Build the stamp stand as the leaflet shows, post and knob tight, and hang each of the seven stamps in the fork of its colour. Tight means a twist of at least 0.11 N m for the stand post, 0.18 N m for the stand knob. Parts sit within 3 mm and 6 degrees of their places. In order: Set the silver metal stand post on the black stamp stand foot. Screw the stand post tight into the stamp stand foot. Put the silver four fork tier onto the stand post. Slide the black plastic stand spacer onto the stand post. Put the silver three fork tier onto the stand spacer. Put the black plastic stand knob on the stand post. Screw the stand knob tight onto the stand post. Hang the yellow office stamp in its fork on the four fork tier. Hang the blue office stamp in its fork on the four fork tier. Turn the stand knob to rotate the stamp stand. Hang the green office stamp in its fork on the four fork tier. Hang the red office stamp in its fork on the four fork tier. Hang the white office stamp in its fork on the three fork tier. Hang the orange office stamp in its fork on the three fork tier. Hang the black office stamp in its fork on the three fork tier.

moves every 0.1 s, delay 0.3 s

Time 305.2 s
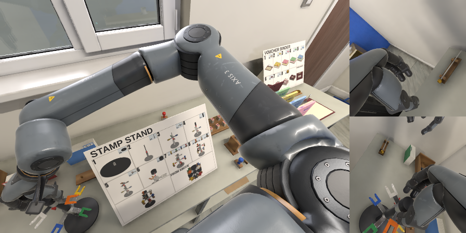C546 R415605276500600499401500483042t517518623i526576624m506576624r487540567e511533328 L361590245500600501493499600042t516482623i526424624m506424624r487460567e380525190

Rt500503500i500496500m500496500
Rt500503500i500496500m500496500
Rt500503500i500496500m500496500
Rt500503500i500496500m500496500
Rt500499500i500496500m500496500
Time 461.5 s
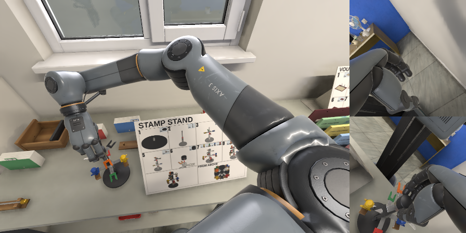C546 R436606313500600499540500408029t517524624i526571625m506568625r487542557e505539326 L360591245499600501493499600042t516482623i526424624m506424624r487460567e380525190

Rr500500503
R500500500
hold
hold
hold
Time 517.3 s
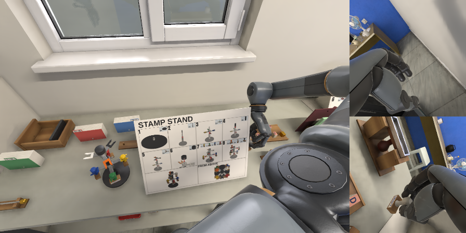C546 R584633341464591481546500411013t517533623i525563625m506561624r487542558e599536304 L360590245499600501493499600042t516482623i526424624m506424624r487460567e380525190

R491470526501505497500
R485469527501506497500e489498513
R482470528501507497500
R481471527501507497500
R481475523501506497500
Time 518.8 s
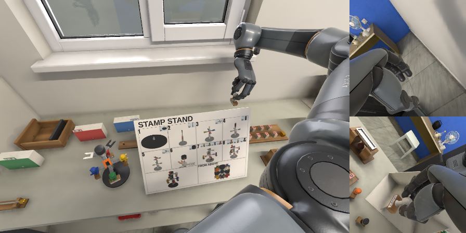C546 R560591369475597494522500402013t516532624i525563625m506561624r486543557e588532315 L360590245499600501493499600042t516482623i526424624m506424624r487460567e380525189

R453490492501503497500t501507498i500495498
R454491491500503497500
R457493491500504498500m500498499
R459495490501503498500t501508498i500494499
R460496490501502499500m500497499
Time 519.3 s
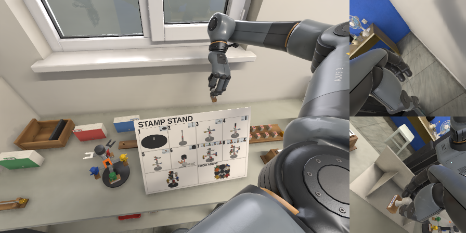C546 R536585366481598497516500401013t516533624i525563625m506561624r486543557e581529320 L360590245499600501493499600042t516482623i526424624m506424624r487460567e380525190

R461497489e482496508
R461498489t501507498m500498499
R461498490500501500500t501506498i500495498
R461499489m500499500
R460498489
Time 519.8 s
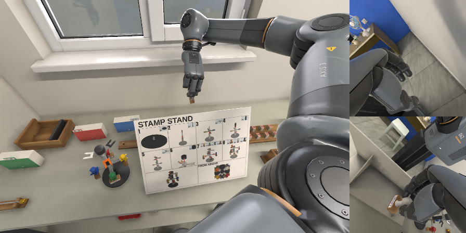C546 R513582361485599499511500401012t516533623i525563625m506561624r486543557e572528325 L360590245499600501493499600042t516482623i526424624m506424624r487460567e380525189

R461498489
R461498489500501501500
R461498488e475498506
R461498488t502507498m500498499
R461498489t502508498i500494499
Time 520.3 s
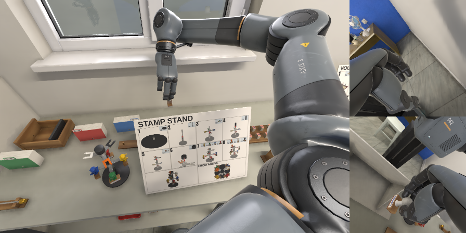C546 R493581356486599499510500401013t516533623i525562624m506561624r486543557e560528330 L360589245499600501493499600042t516482623i526424624m506424624r487460567e380525189

R461499489500501501500
R462499488
R462499488t501508498m500498499
R463500488500500501500
R463501487500500502500
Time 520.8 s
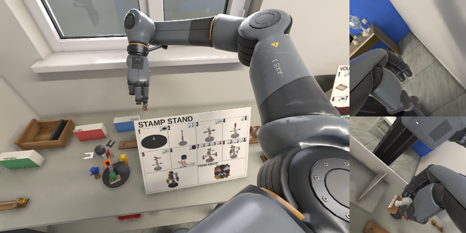C546 R469580349485599498509500400013t517533623i525563625m506561624r486543557e544529333 L360590245499600501493499600042t516482623i526424624m506424624r487460567e380525190

R463503486500499504500e473503497
R463505484500498505500
R464507481500497505500
R464509479500498504500
R466511478499498504500
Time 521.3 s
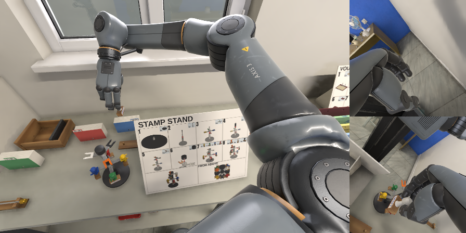C546 R448581342482598498510500400012t516533623i525562625m506561624r486543557e528531332 L360590245499600501493499600042t516482623i526424624m506424624r487460567e380525189

R468513477499498505500
R470514476500498505500
R474515475500497505500
R477516475499497505500
R479519474499496506500t501506499m500499500
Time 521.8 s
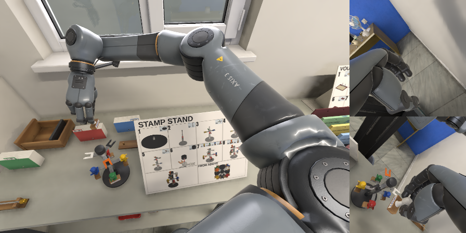C546 R430586332476597496514499401012t516533623i525562625m506561624r486543557e514536330 L360590245499600501493499600042t516482623i526424624m506424624r487460567e380525190

R483523473499495506500i500495498
R488526473499495506500e494511498
R497525481499497505500t502508498i500495498m500498499
R506522490499498504500i500494498
R511517497499499503500
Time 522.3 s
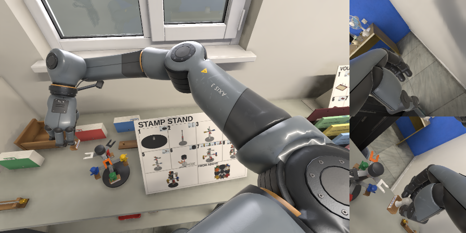C546 R415597316466594493521500402013t516532624i525562625m506561624r486543557e506542327 L360590245499600501493499600042t516482623i526424624m506424624r487460567e380525190

R511513500
R506507501500500501500
R502502500
hold
hold
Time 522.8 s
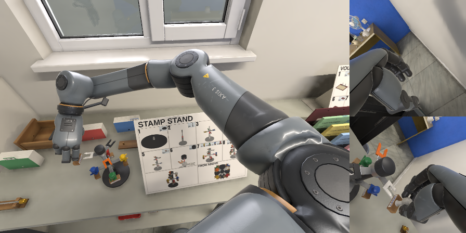C546 R417607311461591490524500403012t517533624i525562624m506561624r486543557e510547329 L360590245499600501493499600042t516482623i526424624m506424624r487460567e380525189

hold
R501499500500500499500
R502498500
R503498500501500498500
R505498500502500497500
R506498500
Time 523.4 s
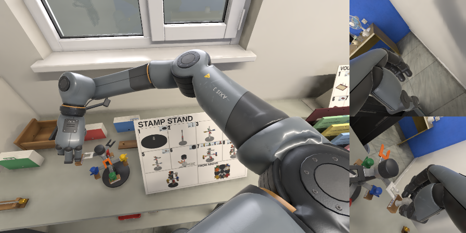C546 R418608311461592490525500403012t517533624i525562624m506561624r486543557e510547329 L360590245499600501493499600042t516482623i526424624m506424624r487460567e380525189

R506499500500501498500
R505500500
R505500501500500499500
R506500501
R506500501
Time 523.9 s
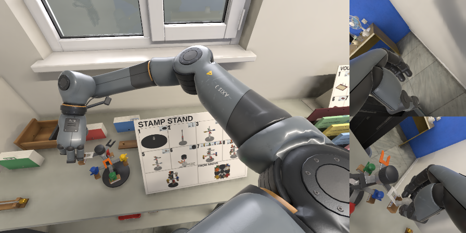C546 R420607311464593492524501403012t517533624i525562624m506561624r486543557e511545330 L360590245499600501493499600042t516482623i526424624m506424624r487460567e380525189

R505500501
R504500501
R503500500
R502500500
hold
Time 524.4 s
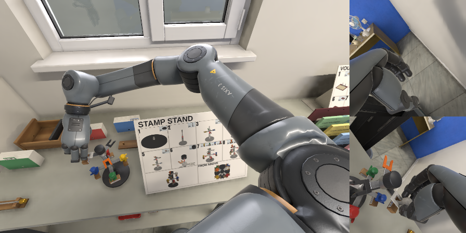C546 R423607311465593492524501403012t517533624i525562624m506561624r486543557e514544331 L360590245499600501493499600042t516482623i526424624m506424624r487460567e380525189

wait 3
R501500500
R502500501
R503500501t501508497
R504501501
R504501501
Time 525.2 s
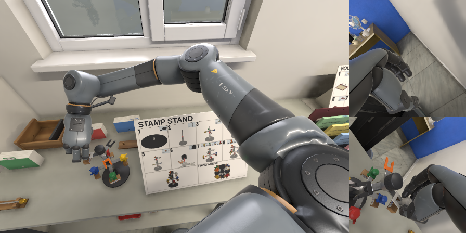C546 R424607312465593492524500403012t517533624i525562624m506561624r486543557e515544331 L360590245499600501493499600042t516482623i526424624m506424624r487460567e380525189

R504501501
R503501500
R502501500
hold
R501500500
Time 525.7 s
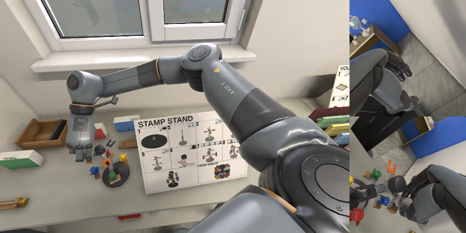C546 R426608312465593492524500403012t516533623i525562624m506561624r486543557e516544332 L360590245499600501493499600042t516482623i526424624m506424624r487460567e380525189

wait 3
Rt500504499i500497499m500499500
Rt500501500i500499500m500499500
Rt500499500i500501500m500501500
Rt500498500i500502500m500502500
Rt500498500i500503500m500503500
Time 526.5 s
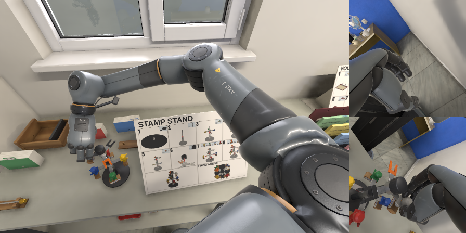C546 R426608312465593492524500403013t516532623i525562624m506561624r486543557e517544332 L360590245499600501493499600042t516482623i526424624m506424624r487460567e380525189

Rt500497500i500503500m500503500
Rt500496500i500503500m500505500r500499501
Rt501496500i500503500r500499505
Rm500503500
Rr500499505
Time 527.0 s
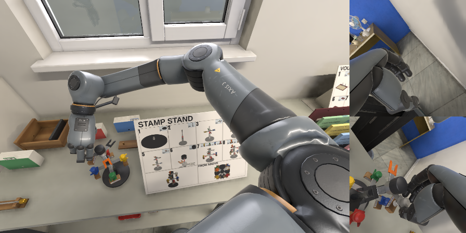C546 R426608312465593492524500403020t516529623i525566624m506564624r486543557e517544332 L360590245499600501493499600042t516482623i526424624m506424624r487460567e380525189

Rt500499500m500501500r500499505
Rr500499505
hold
hold
hold
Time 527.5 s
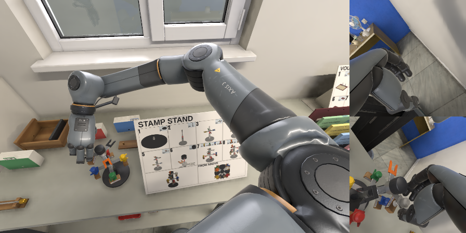C546 R426608312465593492524500403026t517526623i525568625m506568624r487541564e517544332 L360590245499600501493499600042t516482623i526424624m506424624r487460567e380525189

hold
R500495500
R500488500
R499481500
R498476501
R499470504501501499500
R501468509501501497500
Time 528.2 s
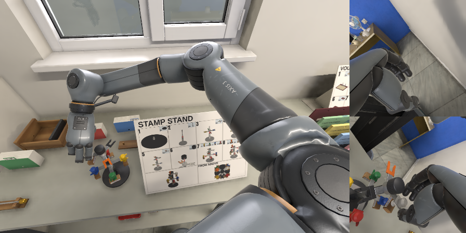C546 R426605312465593492524501403026t517525623i525568625m506568624r487540567e517543332 L360590245499600501493499600042t516482623i526424624m506424624r487460567e380525189

R507469517501501495500
R513472523501501494500
R517478525501501494500
R519485524501501495500
R522491523501501496500e512491502
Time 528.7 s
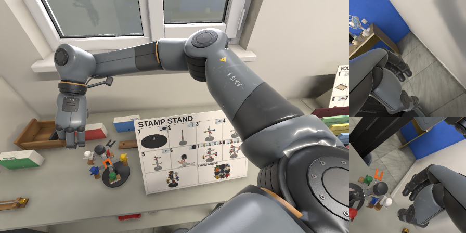C546 R427590316469595493523501403026t517525623i525568625m506568624r487540567e517536331 L360590245499600501493499600042t516482623i526424624m506424624r487460567e381525190

R525494522501501496500
R527494521500501497500
R529495522500501497500
R531495523501501497500
R532495522501501497500
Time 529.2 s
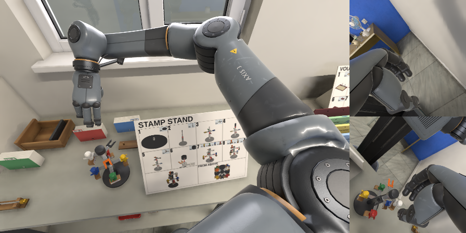C546 R439582329477597496521500402027t517525623i525568625m506568624r487540567e523531331 L360590245499600501493499600042t516482623i526424624m506424624r487460567e380525190

R533496520500500497500
R534497520500500497500
R534498518501501497500
R535498516501501497500e522494498
R535499514500501497500
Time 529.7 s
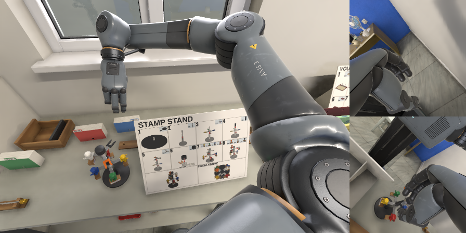C546 R456580341482598496519500402027t517525623i525568625m506568624r487540567e535529333 L360590245499600501493499600042t516482623i526424624m506424624r487460567e380525190

R534499512500501497500
R534500511
R535501511500500498500
R536501511500500497500
R536501510
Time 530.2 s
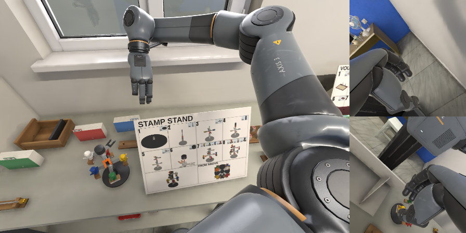C546 R475578350486599498518500402027t517525623i525568625m506568624r487540567e547527332 L360589245499600501493499600042t516482623i526424624m506424624r487460567e380525189

R536501510501500498500
R536501510501500498500e520496493
R536502510500500498500
R535502510500501498500
R535502510500501498500
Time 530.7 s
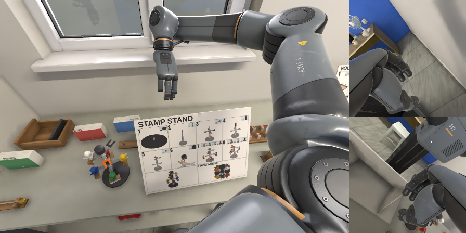C546 R495579356490599499517500402027t517525623i525568625m506568624r487540567e560527329 L360590245499600501493499600042t516482623i526424624m506424624r487460567e380525189

R535503510500500497500
R535503509
R535503509501500498500
R535503509501501498500
R536504509500501498500
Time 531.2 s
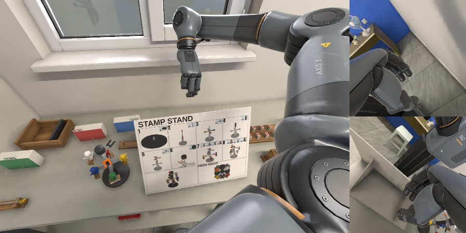C546 R515580361493600499517500401027t517525623i525568625m506568624r487540567e570527326 L360590245499600501493499600042t516482623i526424624m506424624r487460567e380525189

R538506508500500498500
R539508508500500498500e512499492
R540509507
R540510506501500498500
R539513505
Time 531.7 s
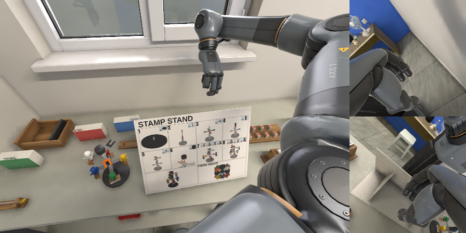C546 R535583366496600499516500401027t517525623i525568625m506568624r487540567e578528321 L360590245499600501493499600042t516482623i526424624m506424624r487460567e380525189

R538514505500501498500
R536515504500501498500
R533516503501500498500
R529517501501500498500
R525518500500500498500
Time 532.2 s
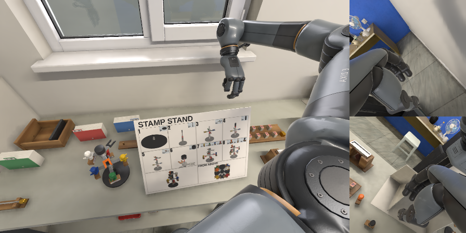C546 R557589369498600500515500401027t517525623i525568625m506568624r487540567e585529317 L360590245499600501493499600042t516482623i526424624m506424624r487460567e380525190

R520520498500501498500
R515523496
R513528494501500498500
R513533492
R511536491500500499500
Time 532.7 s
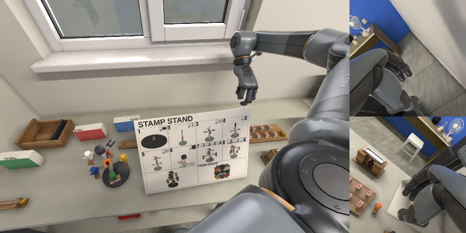C546 R573599369502600500514500401027t517525623i525568625m506568624r487540567e588532315 L360590245499600501493499600042t516482623i526424624m506424624r487460567e380525190

R508537490500500499500e499505502
R505537491
R502534492501500499500
R500531492
R497527493
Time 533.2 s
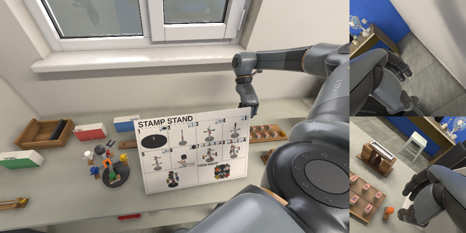C546 R579618365505600500514500401027t517525623i525568625m506568624r487540567e590535315 L360589245499600501493499600042t516482623i526424624m506424624r487460567e380525189

R497520495
R498513497
R499506498
hold
R500500500
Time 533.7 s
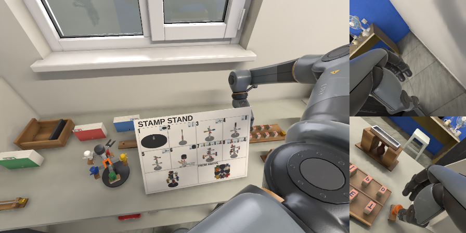C546 R579633361506600501514500401027t517525623i525568625m506568624r487540567e588539317 L360589245499600501493499600042t516482623i526424624m506424624r487460567e380525189

hold
Rt500497500i500503500m500503500
R500501500
R500502500
R500503500
R500505500
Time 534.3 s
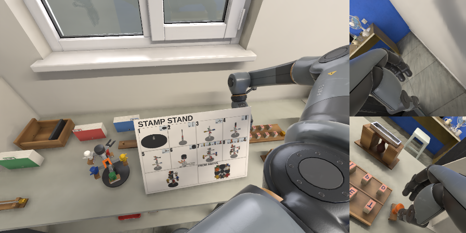C546 R578635361505600501514500401027t517525623i526569625m506569624r487540567e588539317 L360589245499600501493499600042t516482623i526424624m506424624r487460567e380525189

R500505500
R500505501
R500505500
R500506500499500500500
R499506500
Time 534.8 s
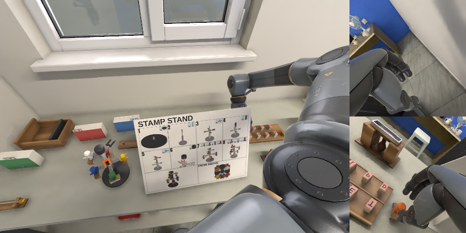C546 R578637361505600501514500401032t517523623i526571625m506571624r487540567e587540318 L360589245499600501493499600042t516482623i526424624m506424624r487460567e380525189

R499505500
R500505500
R500505501
R500505501
R500504500
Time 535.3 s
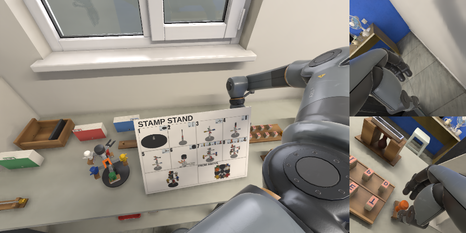C546 R578640361505600500514499401032t517523623i526571625m506571624r487540567e586542319 L360589245499600501493499600042t516482623i526424624m506424624r487460567e380525189

R500502500
hold
hold
Rt500502500i500498500m500498500
Rt500505500i500495500m500496500
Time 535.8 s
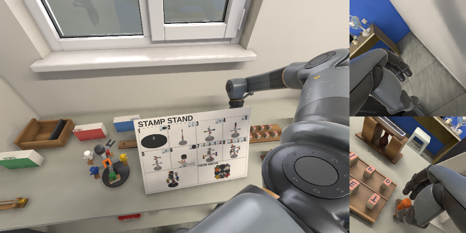C546 R578643361505600500514499401032t517523623i526571625m506571624r487540567e585543320 L360589245499600501493499600042t516482623i526424624m506424624r487460567e380525189

Rm500496500
Ri500495500m500496500
Rt500503500i500495500m500496500
Rt500503500i500495500m500496500
Ri500495500m500496500
Rt500503500i500495500m500495500
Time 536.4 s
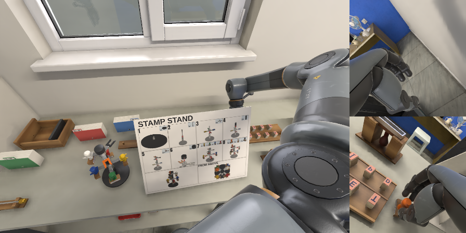C546 R578642361505600500514499401022t517527623i525566625m506567624r487540567e585543320 L360589245499600501493499600042t516482623i526424624m506424624r487460567e380525189

Rt500503500i500495500
Rt500499500i500499500m500495500
Rt501500500i500498500m500499500
Rt501505499i500497499m500499499r500500499
Rt501509498i500496499m500499499r500500497
